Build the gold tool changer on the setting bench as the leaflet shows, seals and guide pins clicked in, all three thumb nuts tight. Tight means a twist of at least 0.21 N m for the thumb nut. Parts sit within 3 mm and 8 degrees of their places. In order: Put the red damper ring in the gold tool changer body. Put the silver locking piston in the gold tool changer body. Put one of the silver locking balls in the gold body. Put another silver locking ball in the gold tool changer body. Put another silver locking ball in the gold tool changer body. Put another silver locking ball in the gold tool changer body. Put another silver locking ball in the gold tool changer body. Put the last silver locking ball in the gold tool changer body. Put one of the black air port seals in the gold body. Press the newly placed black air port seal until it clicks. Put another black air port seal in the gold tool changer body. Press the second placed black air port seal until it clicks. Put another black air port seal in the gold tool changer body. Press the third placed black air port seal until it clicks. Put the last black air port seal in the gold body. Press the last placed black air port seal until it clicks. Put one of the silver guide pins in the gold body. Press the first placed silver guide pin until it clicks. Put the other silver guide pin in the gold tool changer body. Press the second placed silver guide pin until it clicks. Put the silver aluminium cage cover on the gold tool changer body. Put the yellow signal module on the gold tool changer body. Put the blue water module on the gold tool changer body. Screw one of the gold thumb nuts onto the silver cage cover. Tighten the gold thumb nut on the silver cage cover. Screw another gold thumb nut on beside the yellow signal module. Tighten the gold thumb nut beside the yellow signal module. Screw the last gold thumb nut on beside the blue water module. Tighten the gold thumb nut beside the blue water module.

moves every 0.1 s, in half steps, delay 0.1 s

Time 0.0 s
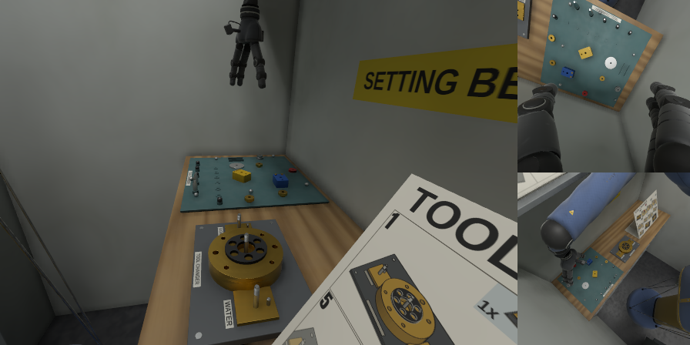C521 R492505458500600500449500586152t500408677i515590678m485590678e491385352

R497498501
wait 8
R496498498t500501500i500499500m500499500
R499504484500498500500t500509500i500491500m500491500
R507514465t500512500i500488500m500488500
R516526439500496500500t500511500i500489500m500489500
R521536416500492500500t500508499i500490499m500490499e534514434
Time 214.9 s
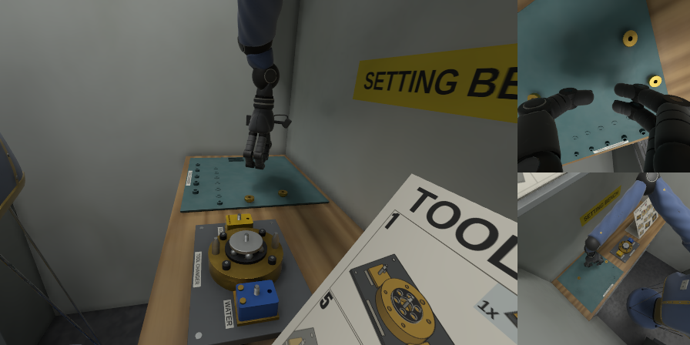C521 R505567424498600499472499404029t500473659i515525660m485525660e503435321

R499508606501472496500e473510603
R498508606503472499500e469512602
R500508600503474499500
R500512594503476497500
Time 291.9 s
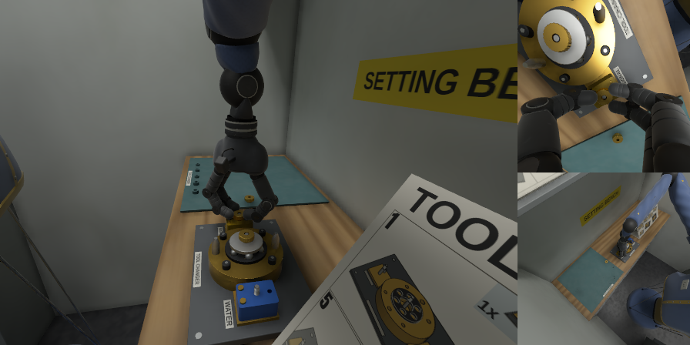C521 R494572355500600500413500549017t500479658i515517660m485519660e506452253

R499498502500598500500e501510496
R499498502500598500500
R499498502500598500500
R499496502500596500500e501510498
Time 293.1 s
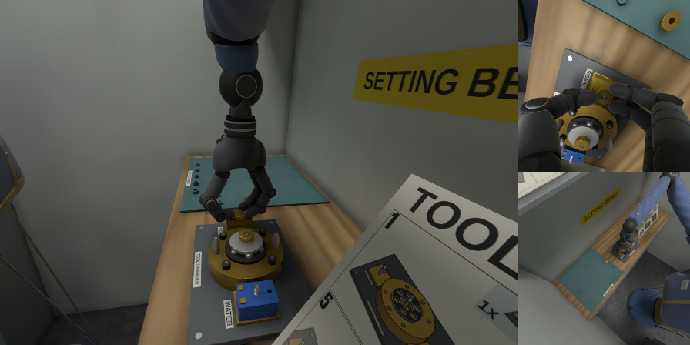C521 R493572355500600500586500551019t500478658i515518660m485520660e507456253

Rt500498500
R497496503i500504500
R497496501500468500500e497494497
R497496501500430500500t500501501i500502500
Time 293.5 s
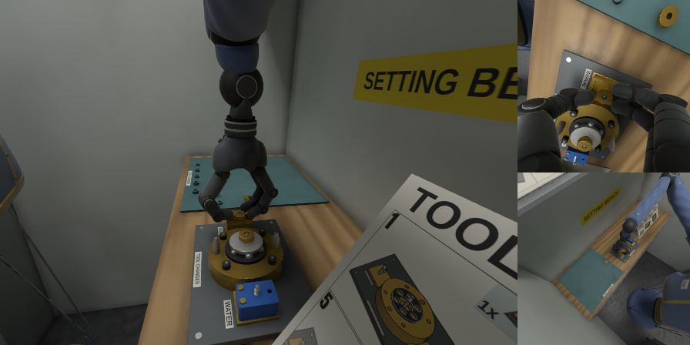C521 R494573355500600500587500550026t500474658i515522660m485523660e507456253

R498496499501410498500
R498498499501406498500e498500495
R498498499498406499500
R497498501498406499500e499494497
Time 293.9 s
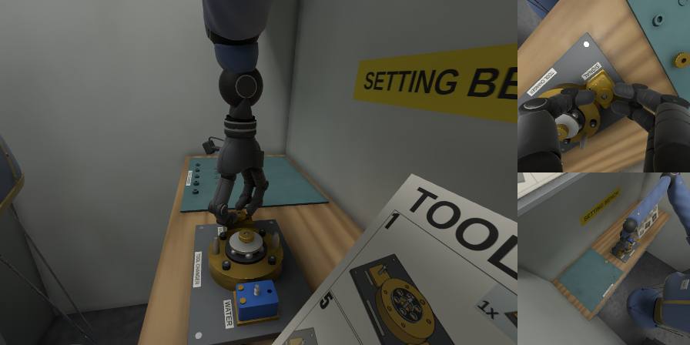C521 R494572355500600500542500591026t500475659i515524660m485523660e506455253

R497498501500406500500
R497496501500406500500e498498495
R500496500500408500500
R499496502500406500500e498496499
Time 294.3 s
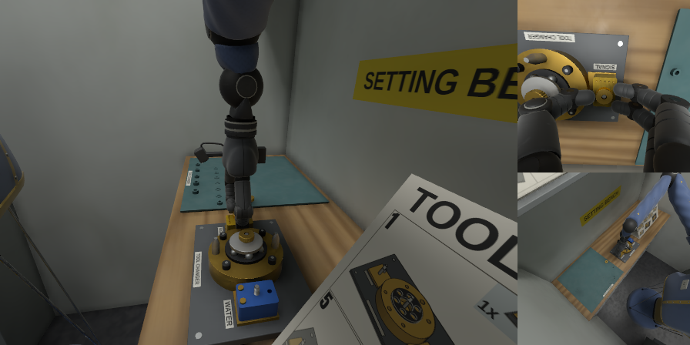C521 R494572355500600500472500596026t500475659i515524660m485523660e506453253

R497498501498406499500
R497498501498406499500e499494502
R499498502500406500500
R499496502500406500500e497496497
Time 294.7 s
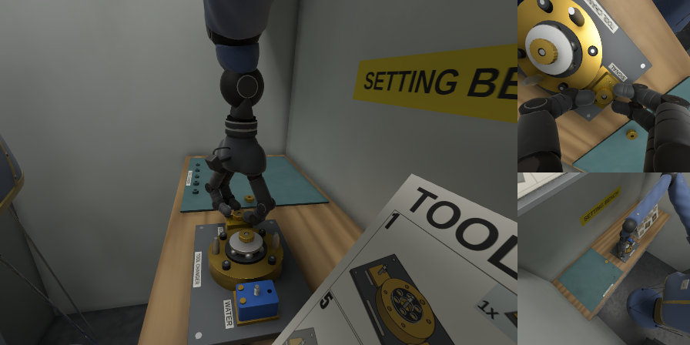C521 R494573355500600499416500555026t500475659i515524660m485523660e506451254

R497498501500406500500
R497496503501408498500e498496499
R497496503501406498500
R497498501500408500500e498496499
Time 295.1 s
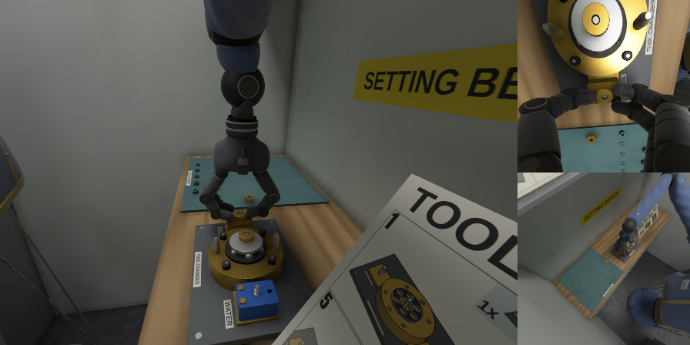C521 R494572355500600500401500486026t500475659i515524660m485523660e505450254

R497498501500408500500
R497496501500406500500e497498501
R497498501500406500500
R497498503500406500500e498494499
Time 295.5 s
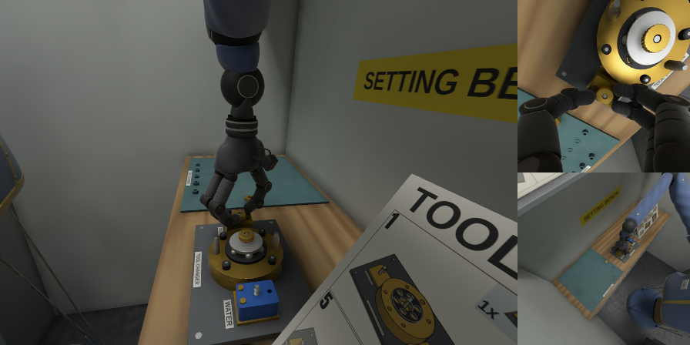C521 R494572355500600500434500425026t500475659i515524660m485523660e505448255

R496498501500406500500
R496496501501406498500e496494499
R496496501501406498500
R497496501500408500500
